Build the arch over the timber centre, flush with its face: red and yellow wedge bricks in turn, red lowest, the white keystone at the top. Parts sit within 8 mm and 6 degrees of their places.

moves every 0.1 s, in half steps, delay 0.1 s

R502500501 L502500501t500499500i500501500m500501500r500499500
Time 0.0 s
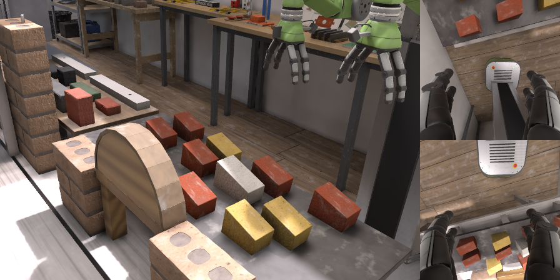C527 R559583528500600500541500409126t518426647i518574647m482574647r482426647e617540575 L594572463500600500459500591126t518574647i518426647m482426647r482574647e663534487

R496504505500510500500t500506500i500494500m500494500r500506500 L498506499499508502500t500494500i500506500m500506500r500494500
R488510512499526502500t500512500i500489500m500489500r500511500 L493518495498522504500t500488500i500512500m500512500r500488500
R477514523497546503500t500511500i500489500m500489500r500511500 L487532490498542506500t500489500i500512500m500512500r500488500
R469520532497564503500t500509499i500489499m500489499r500510499 L479546487497560507500t500491500i500511500m500511500r500489500
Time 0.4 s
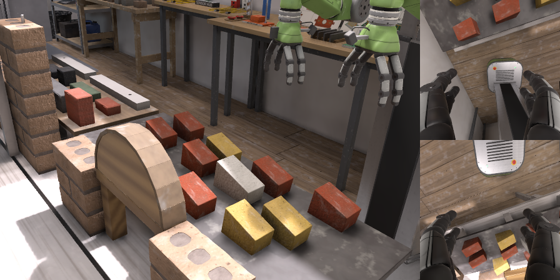C527 R558585530500600500529500404114t518435647i518565647m482565647r482435647e617541575 L593574462498600499470500595114t518565647i518435647m482435647r482565647e663537487

R459522539497580501500t500506500i500496500m500496500r500504500e498516499 L473552482495576507500t500494500i500504500m500504500r500496500e486548496
R452518547500588500500t500505500i500496500m500496500r500504500 L470552479494588504500t500495500i500504500m500504500r500496500
R449514552501592498500t500499501i500493501m500493501r500507501 L468548478495596502500t500497502i500515501m500515501r500485501
R448510552501594498500t500511502i500473500m500473500r500527500 L467540475494598499500t500504500i500502500m500502500r500498500
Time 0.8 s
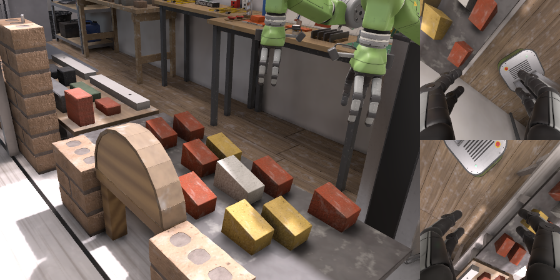C527 R548589539499600499469499405099t518443647i518558647m482558647r482442647e616545574 L587586458494600499528503596098t518557647i518443647m482443647r482557647e659547486

R450510551501590498500t500501500i500499500m500499500r500501500 L471528477495594496500t500500499
R454510546502582501500t500509500i500492500m500492500r500509500 L476516479499586493500
R464508539502568501500t500496498i500513499m500513499r500487499 L483508484501570494500e467492486
R474504530502552501500 L488504488500552496500e478486491
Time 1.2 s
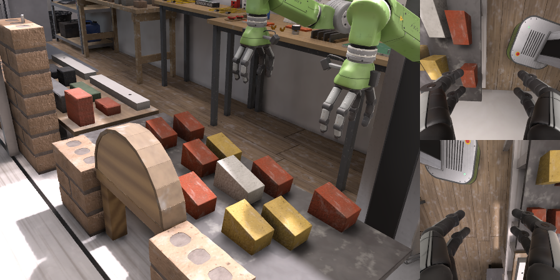C527 R538591550500600500418500442082t518449648i518547648m482547648r482453648e609549572 L581591453498600500582502558096t518557647i518445647m482445647r482555647e651552482

R486500518500530500500t500495499 L494500493499532497500e487490495
R495498507500512500500e492510499 Le494496498
L502500501500502500500
hold
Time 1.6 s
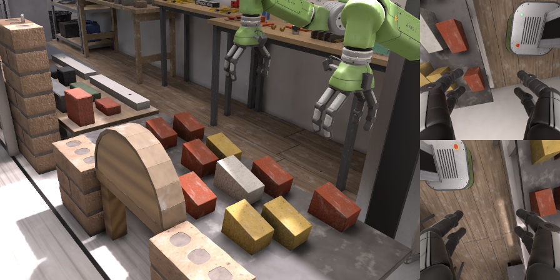C527 R535592553500600500408500460095t518444646i518555647m482555647r482444647e606550572 L579592452500600500591500541096t518556646i518444647m482444647r482556647e648550481

hold
R502500501 L502498501
hold
R504500502
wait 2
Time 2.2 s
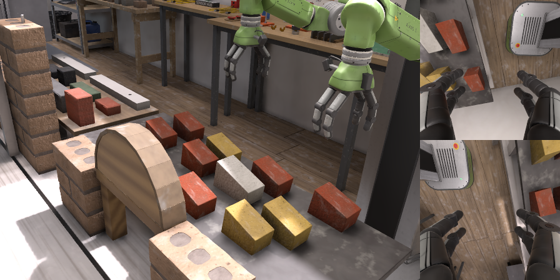C527 R535592553500600500409500459095t518444646i518555647m482555647r482444647e606551572 L579592452500600500591500541096t518556646i518444647m482444647r482556647e648550481

R502498501
B503499501
B510497505
B519493510
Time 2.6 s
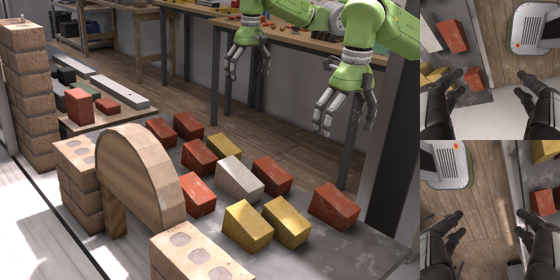C527 R534591553500600500409500459095t518444646i518555647m482555647r482444647e606551572 L579591452500600500591500541096t518556646i518444647m482444647r482556647e647550481

B529490515
B538487520
B546485523
B551484526
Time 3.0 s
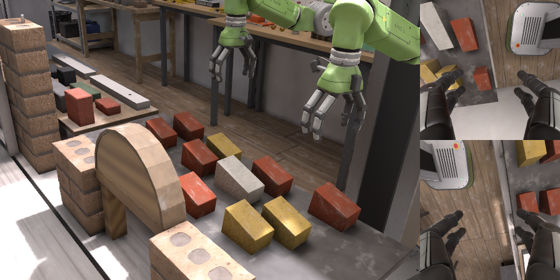C527 R520591545500600500411500455095t518444646i518555647m482555647r482444647e592551569 L569591447500600500589500546096t518556646i518444647m482444647r482556647e638550479

B555483528
B557482530
B558482530
B556482529
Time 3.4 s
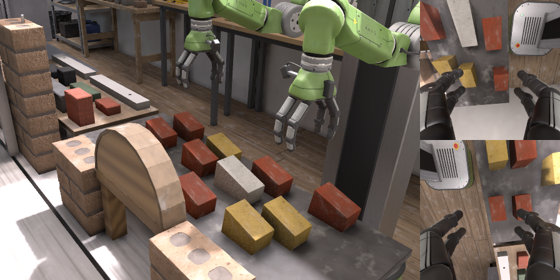C527 R494592530500600500415500447095t518444646i518555647m482555647r482444647e566551560 L552592437500600500585500553096t518556646i518444647m482444647r482556647e618550475

B553483527
B548484525
B542486521
B534489517
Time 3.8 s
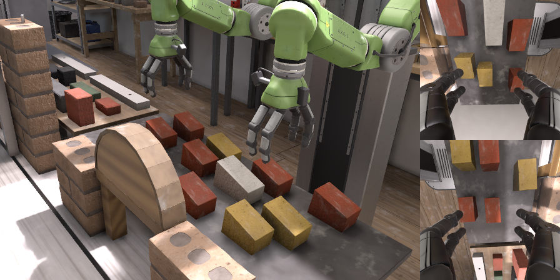C527 R472592514501600500420501441095t518444646i518555647m482555647r482444647e541551550 L537592426500600500580500559096t518556646i518444647m482444647r482556647e600550469

B525492513
B515495508
B506498503
hold
